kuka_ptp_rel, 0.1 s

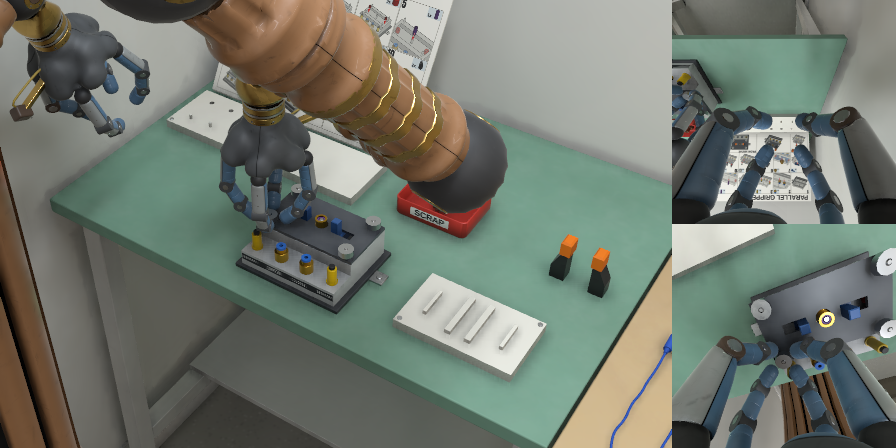R joints 23 43 -104 94 42 -84 -134, 475 72 80, 0 0 -100, -83 -55 0, 29, tips 0 -25 178, 24 0 179, 0 24 179, -24 -1 179. L joints 9 -37 3 144 3 -79 -48, 380 304 221, 46 7 -88, -72 61 -33, 50, tips 0 35 179, 35 0 179, 0 -35 179, -34 0 179. Torso joints 645. Base. Camera -348 -800 1102, 56 50 -66, 67 -74 0

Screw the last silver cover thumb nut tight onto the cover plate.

R: PTP_REL {A1 -0.02, A2 -0.04, A3 -0.02, A4 -0.09, A5 -0.03, A6 0.07, A7 -0.02}
R: GRIP(29.5)
L: GRIP(49.1)
